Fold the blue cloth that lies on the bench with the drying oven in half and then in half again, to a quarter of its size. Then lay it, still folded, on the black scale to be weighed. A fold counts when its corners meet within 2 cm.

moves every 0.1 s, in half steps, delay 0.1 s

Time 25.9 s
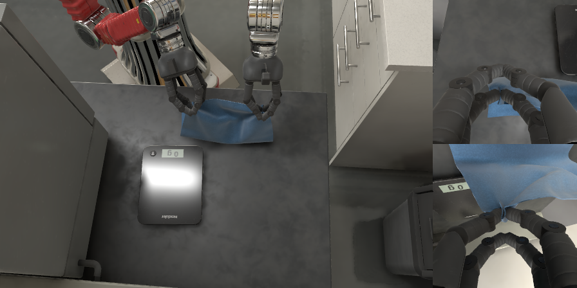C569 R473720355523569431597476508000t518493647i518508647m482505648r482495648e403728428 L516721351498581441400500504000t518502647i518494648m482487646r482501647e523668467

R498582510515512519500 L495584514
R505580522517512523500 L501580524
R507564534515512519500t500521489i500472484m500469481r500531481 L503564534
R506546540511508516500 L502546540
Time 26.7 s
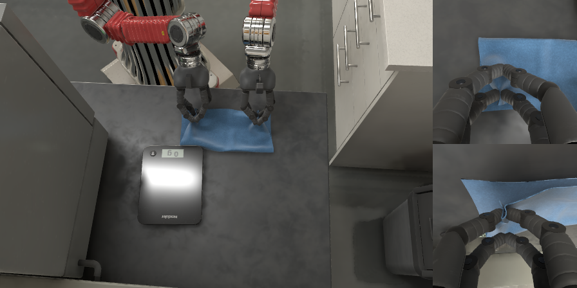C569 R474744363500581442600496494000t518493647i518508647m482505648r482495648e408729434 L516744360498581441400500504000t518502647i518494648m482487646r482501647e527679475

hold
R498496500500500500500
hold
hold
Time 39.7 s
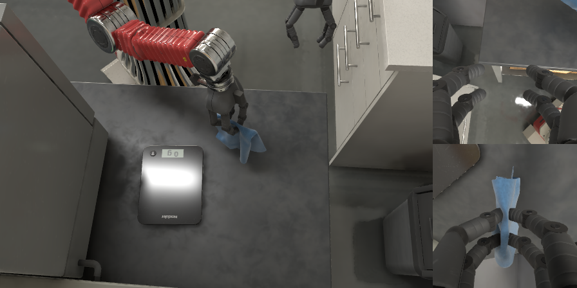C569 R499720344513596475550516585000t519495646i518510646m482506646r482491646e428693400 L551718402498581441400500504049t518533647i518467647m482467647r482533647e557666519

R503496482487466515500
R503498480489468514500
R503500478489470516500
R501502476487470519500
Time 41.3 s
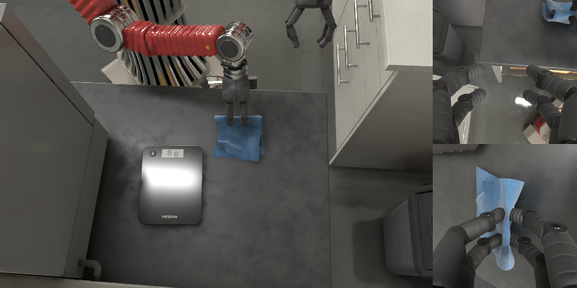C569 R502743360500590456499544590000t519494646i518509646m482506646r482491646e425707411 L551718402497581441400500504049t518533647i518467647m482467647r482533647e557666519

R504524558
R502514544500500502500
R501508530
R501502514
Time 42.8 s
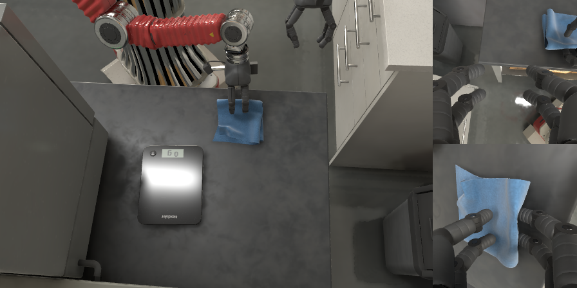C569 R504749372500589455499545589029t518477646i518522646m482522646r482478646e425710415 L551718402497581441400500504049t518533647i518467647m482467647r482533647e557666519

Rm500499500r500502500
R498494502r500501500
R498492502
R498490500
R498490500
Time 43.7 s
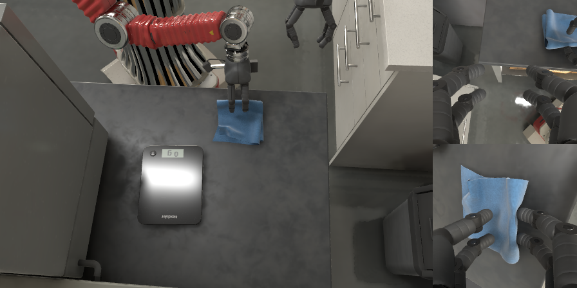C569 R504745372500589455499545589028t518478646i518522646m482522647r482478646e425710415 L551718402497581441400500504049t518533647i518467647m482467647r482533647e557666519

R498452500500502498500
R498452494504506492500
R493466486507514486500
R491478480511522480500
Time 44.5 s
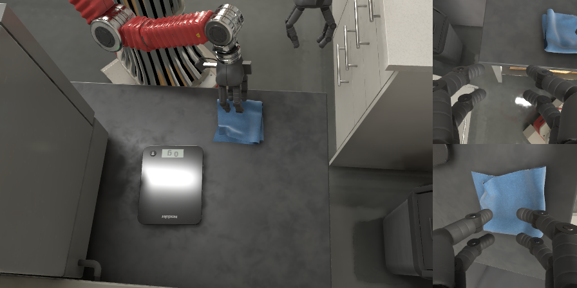C569 R502735366510593464525532591028t518478646i518522646m482522647r482478646e424709413 L551718402497581441400500504049t518533647i518467647m482467647r482533647e557666519

R489498476511522476500e488514508
R489500476513524477500
R489502474513524477500
R489506472511524476500
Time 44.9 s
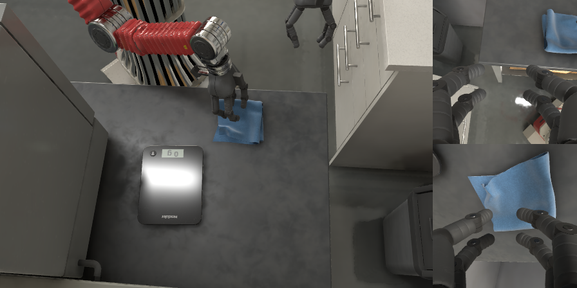C569 R500736360522593471547516587028t518478646i518522646m482522647r482478646e421712414 L551718402498581441400500504049t518533647i518467647m482467647r482533647e557666519

R489508472511522476500
R491508478509518480500 L498496502
R493506482507514486500
R494506490506510490500
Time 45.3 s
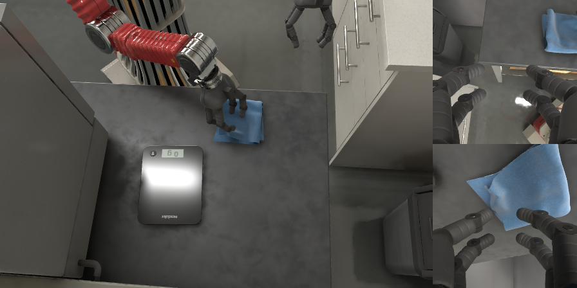C569 R499738355532591473559503580028t518478646i518522646m482522647r482478646e418714415 L551718402497581441400500504049t518533647i518467647m482467647r482533647e557666519

R496502496
hold
hold
hold
R498506498500506500500
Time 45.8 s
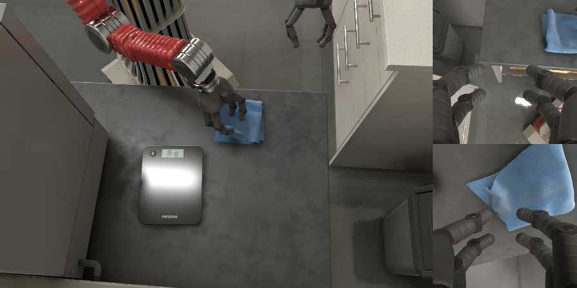C569 R498738354533591474562500578028t518478646i518522646m482522647r482478646e417715415 L551718402497581441400500504049t518533647i518467647m482467647r482533647e557666519

R494520494500518500500
R494534494500522500500
R496538498498514500500
R498534502
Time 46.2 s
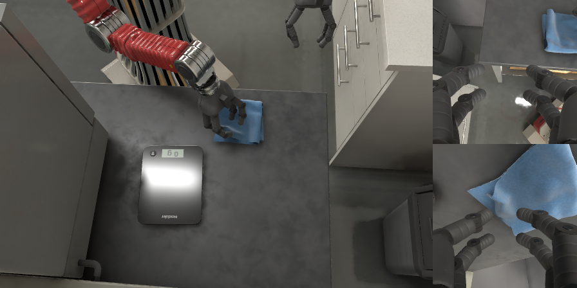C569 R497743353531591471569500572028t518478646i518522646m482522647r482478646e417716417 L551718402498581441400500504049t518533647i518467647m482467647r482533647e557666519

R498526506500502500500
R498518506
R500510504
hold
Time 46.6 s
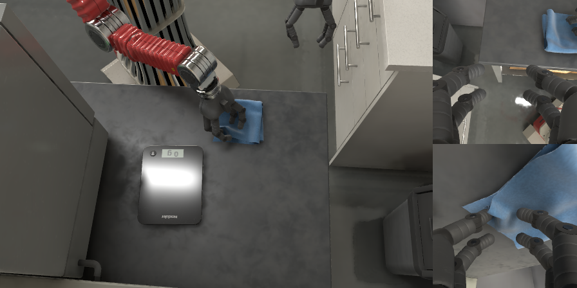C569 R497750354530591470571500570028t518478646i518522646m482522647r482478646e416718419 L551718402498581441400500504049t518533647i518467647m482467647r482533647e557666519

R498502502
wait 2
R498502500t501497500i500503500m500502500r500498500
R496502498t501493500i500507500m500506500r500494500
R494502496t501488500i500512500m500509500r500491500
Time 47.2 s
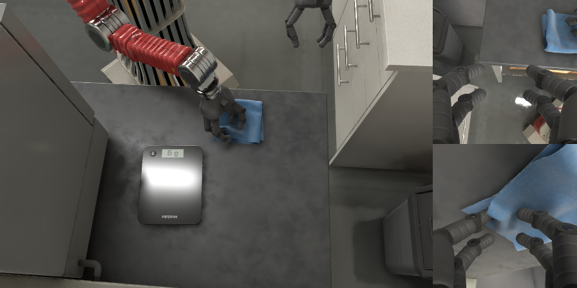C569 R497750354530591470571500570028t518478646i518522646m482523647r482478646e416718419 L551718402498581441400500504049t518533647i518467647m482467647r482533647e557666519

R494502496t500484500i500516500m500511500r500489500
R494502496t500482500i500518500m500510500r500489500
R494500496t500488500i500516500r500493500
R494502496t500499500i500512500
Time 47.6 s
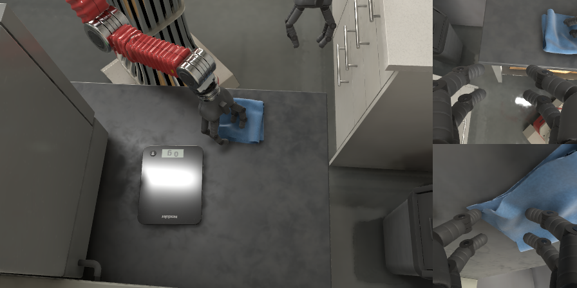C569 R496750353530591470571500570063t519459646i518538646m482535647r482465647e416718418 L551718402498581441400500504049t518533647i518467647m482467647r482533647e557666519

R494502496t500505501
R492502496i500503501
R492500496i500501501
R494502496i500498501
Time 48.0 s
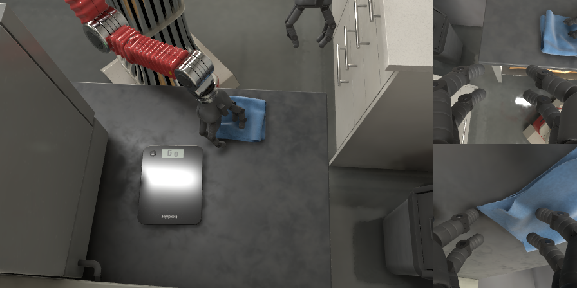C569 R495750352530591470571499570068t519462647i518546646m482537647r482463646e415718418 L551718402498581441400500504049t518533647i518467647m482467647r482533647e557666519

Ri500495501
Ri500493501
Ri500492501
Rt499500500i500492501
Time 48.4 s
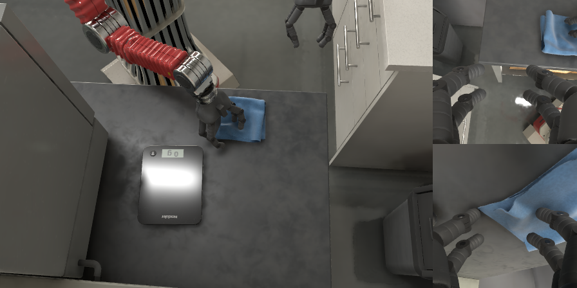C569 R495750351530591470571499570066t519463647i518545646m482537647r482463646e415718418 L551718402498581441400500504049t518533647i518467647m482467647r482533647e557666519

Ri500492501
R496504500i500492500
Ri500493500
Rt501500500i500494500
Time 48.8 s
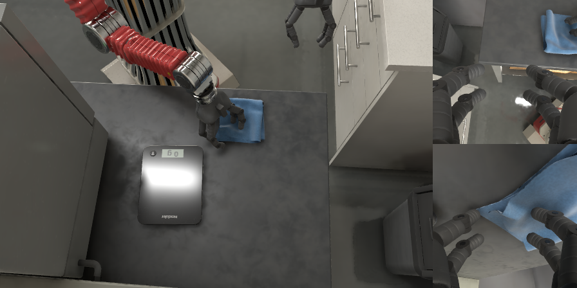C569 R495750351531590470571499570061t518462647i518539647m482537647r482463646e415718418 L551718402498581441400500504049t518533647i518467647m482467647r482533647e557666519

Ri500495500
hold
R496492500
R498480500i500498501
R508470508498506502500
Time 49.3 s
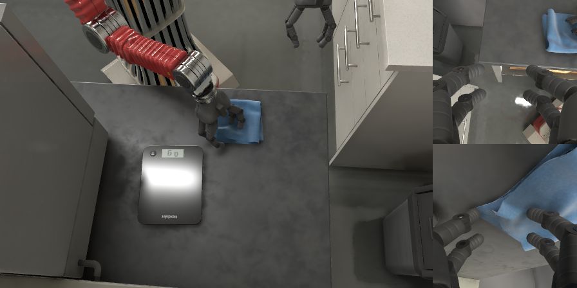C569 R495749351530591470571499570055t519462647i518534647m482537647r482463646e415718417 L551718402497581441400500504049t518533647i518467647m482467647r482533647e557666519

R521468521498512502500i500503500
R527478527498512502500
R527492527498508502500i500503499
R519506519
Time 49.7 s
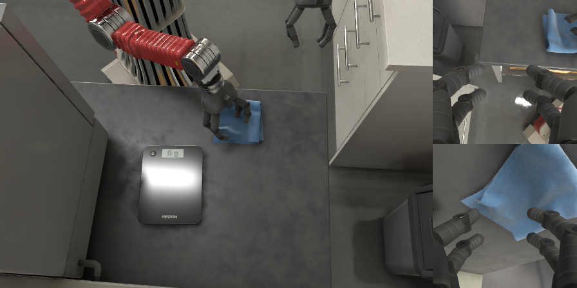C569 R499745355527591467576501565057t519462647i518536647m482537647r482463646e419716419 L551718402498581441400500504049t518533647i518467647m482467647r482533647e557666519

R513510515500502500500
R504506508i500501500
hold
R500498500
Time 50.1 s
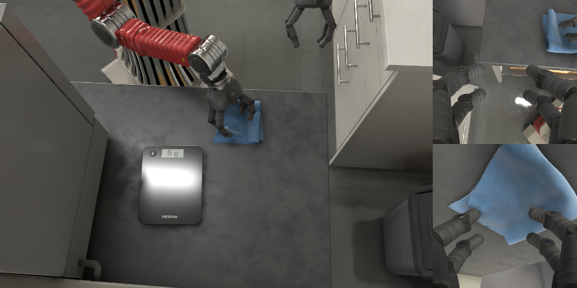C569 R501747357526591467577501564059t519462647i518537646m482537647r482463646e421716420 L551718402498581441400500504049t518533647i518467647m482467647r482533647e557666519

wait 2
R498498502
R500506502500500498500
R502514502502500496500
R500514502
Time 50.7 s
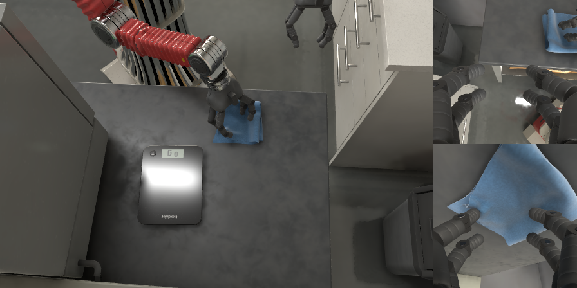C569 R502748357527591467577501564059t519462647i518537646m482537647r482463646e420717421 L551718402498581441400500504049t518533647i518467647m482467647r482533647e557666519

R498508502
R498502500
R500504500
hold
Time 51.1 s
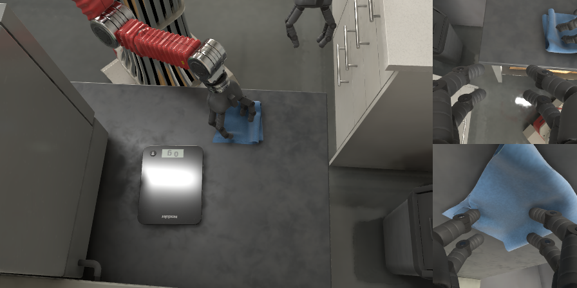C569 R502750357527591467577500564059t519463647i518537646m482537647r482463646e420717421 L551718402498581441400500504049t518533647i518467647m482467647r482533647e557666519

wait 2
R496502500t499496500i500504500m500504500r500496500
R494502498t499492500i500509500m500507500r500493500
R492504496t500487499i500513500m500510500r500490500
R492502496t500485499i500515500m500509500r500491500
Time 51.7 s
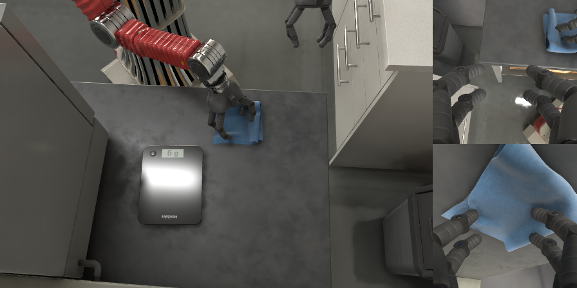C569 R502750357527591468577500564066t518459646i518541646m482541647r482458647e420717421 L551718402498581441400500504049t518533647i518467647m482467647r482533647e557666519

R492502496t501487499i500513500
R494502496t500491500i500511500
R492502494
R492502494t500503501
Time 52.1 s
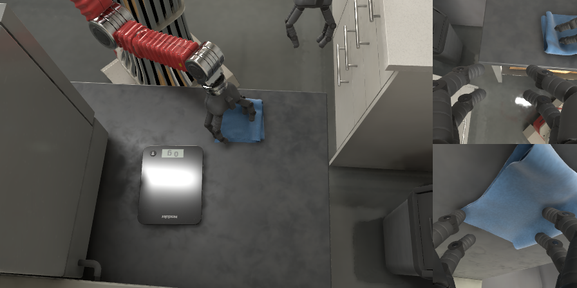C569 R500750356528591468577499564095t518444646i518555646m482549647r482451647e419717420 L551718402498581441400500504049t518533647i518467647m482467647r482533647e557666519

R494502496t500507501i500501500
R496502500t500511501i500492501m500493500r500508500
Rt500517500i500478501m500481499r500519499
R498504502t500524498i500464498m500468495r500532495
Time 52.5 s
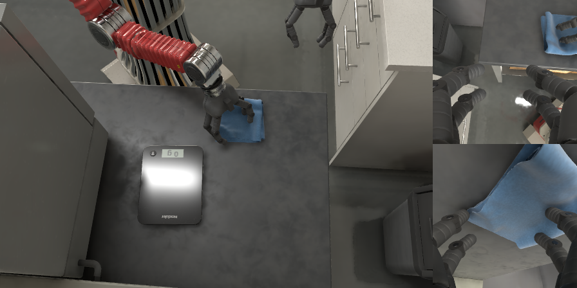C569 R499750355528590468577499564088t518451647i518555646m482545647r482455647e418718420 L551718402498581441400500504049t518533647i518467647m482467647r482533647e557666519

Rt500522497i500466496m500471494r500528494
Rt500516497m500482496r500518496
Rt500511498i500489498m500492499r500508499
Rt500506500i500498501m500499502r500502502
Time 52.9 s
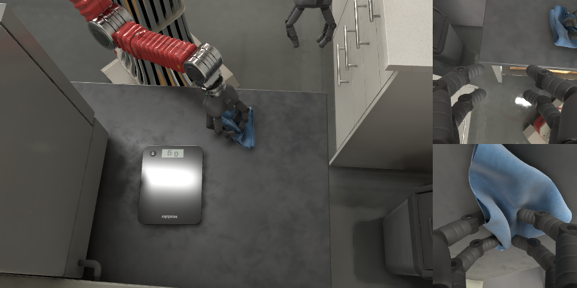C569 R499751355528591468577499564028t518477644i518521643m482515642r482485641e418718420 L551718402498581441400500504049t518533647i518467647m482467647r482533647e557666519

Rt500502501i500502502m500502503r500498503
Ri500502502r500498502
Rt500501501m500500501r500499501
Rt500500501i500503502m500500501r500499501
Rm500501501
R498498500t500496501i500506502m500505501r500495501
R496494498t500485502i500516503m500517502r500483502
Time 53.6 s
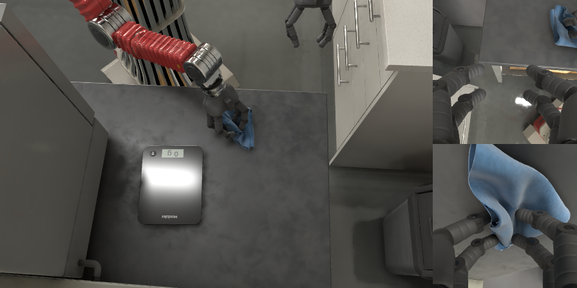C569 R499751355528591468577499564023t518481645i518520644m482516645r482484645e418718420 L551718402498581441400500504049t518533647i518467647m482467647r482533647e557666519

R496494498t500476502i500524503m500527502r500473502
R494494498t500478500i500523501m500526500r500474501
R494496496i500519499
R494496496i500513498
